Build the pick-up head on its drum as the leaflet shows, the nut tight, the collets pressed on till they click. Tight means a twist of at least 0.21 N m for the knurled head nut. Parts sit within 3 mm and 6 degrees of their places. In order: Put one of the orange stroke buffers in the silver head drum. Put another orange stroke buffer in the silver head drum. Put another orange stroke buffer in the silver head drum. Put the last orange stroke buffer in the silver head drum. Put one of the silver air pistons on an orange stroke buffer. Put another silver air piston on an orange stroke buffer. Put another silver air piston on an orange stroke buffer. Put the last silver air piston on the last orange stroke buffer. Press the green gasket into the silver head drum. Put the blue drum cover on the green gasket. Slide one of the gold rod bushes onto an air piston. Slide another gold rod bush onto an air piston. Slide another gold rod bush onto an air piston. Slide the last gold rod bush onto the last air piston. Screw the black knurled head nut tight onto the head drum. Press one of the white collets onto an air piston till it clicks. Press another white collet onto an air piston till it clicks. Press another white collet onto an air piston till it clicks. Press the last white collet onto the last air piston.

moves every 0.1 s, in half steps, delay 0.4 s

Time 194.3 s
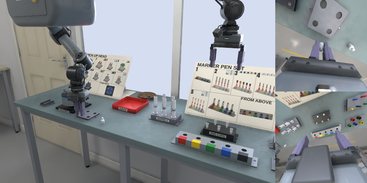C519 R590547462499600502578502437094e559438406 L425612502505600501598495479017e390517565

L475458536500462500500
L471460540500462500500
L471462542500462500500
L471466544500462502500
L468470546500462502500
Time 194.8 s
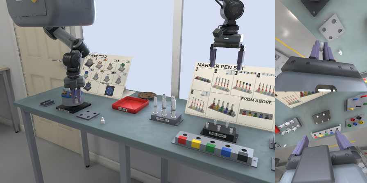C519 R590546462499600502578502437094e559438406 L420598511504600502599496516017e380509571

L466474548502464500500
L464478547502464500500
L464482547500462500500
L462484551500462500500
L462488551500462500500
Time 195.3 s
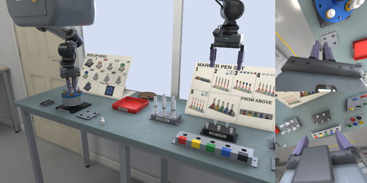C519 R590546462499600502578502437094e559438406 L411588523502600504586496550017e362498574

L462492549500462500500
L464500551500462500500
L464506553500462500500
L468516548500464500500
L475528536500468500500
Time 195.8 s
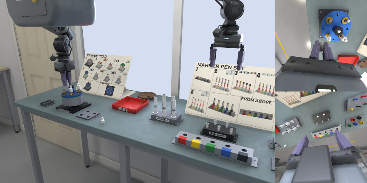C519 R590547462499600502578502437094e559438406 L401583536501600505563496578017e341485569

L484532523500474500500
L491526509500482500500
L498518504
L502510500
hold
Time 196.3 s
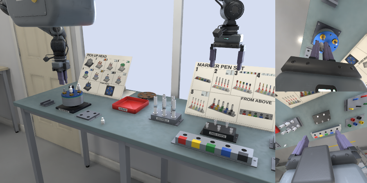C519 R590547462499600502578502437094e559438406 L391586549499600505533496594017e330478563

hold
L500502500500498500500
L500510500
L500520498502500498500
L502522498502500498500
